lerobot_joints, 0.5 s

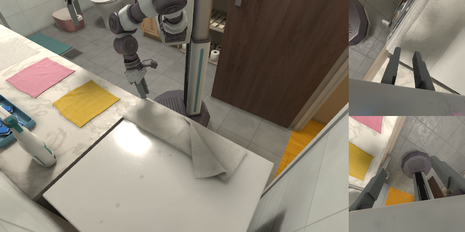R joints 150 -14 -146 72 -22 74 -165, 518 47 1077, 0 0 -100, 0 -100 0, 104. L joints -9 133 -1 140 -71 18 122, 247 466 900, -21 30 -93, 37 91 21, 28. Torso joints 574. Camera 245 1117 1540, -12 -62 -77, -98 18 0
{"right_j1.pos": 149.7, "right_j2.pos": -14.2, "right_j3.pos": -146.4, "right_j4.pos": 72.2, "right_j5.pos": -21.7, "right_j6.pos": 73.9, "right_j7.pos": -165.2, "right_grip.pos": 100, "left_j1.pos": -8.9, "left_j2.pos": 133.4, "left_j3.pos": -1.0, "left_j4.pos": 139.7, "left_j5.pos": -71.3, "left_j6.pos": 18.3, "left_j7.pos": 122.2, "left_grip.pos": 27, "t1.pos": 573.7}

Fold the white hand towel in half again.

{"right_j1.pos": 149.6, "right_j2.pos": -14.3, "right_j3.pos": -146.5, "right_j4.pos": 72.1, "right_j5.pos": -21.7, "right_j6.pos": 74.0, "right_j7.pos": -165.3, "right_grip.pos": 100, "left_j1.pos": 10.2, "left_j2.pos": 134.6, "left_j3.pos": -25.4, "left_j4.pos": 121.5, "left_j5.pos": -73.1, "left_j6.pos": 22.0, "left_j7.pos": 62.2, "left_grip.pos": 30, "t1.pos": 573.7}
